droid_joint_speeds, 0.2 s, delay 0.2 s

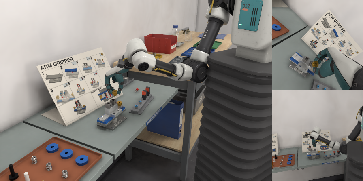R joints 21 -2 93 -33 -93 48, 497 -306 160, -4 -2 -100, 56 -83 -1, 18, tips 15 31 124, 24 64 125, 6 62 125, -10 43 56, -22 42 51. Torso joints 457. Base. Camera 914 570 591, -47 -78 -41, -86 52 -1

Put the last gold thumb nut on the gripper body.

[0.20, -0.01, -0.61, 0.15, 0.51, -0.02, 0.98, 0.000, 0.011, -0.005, 0.000, -0.009, -0.005, 0.000, 0.000, 0.000, 0.000, 0.000, -0.005, -0.005, 0.004, -0.005, 0.000, 0.000, 0.000, 0.00]
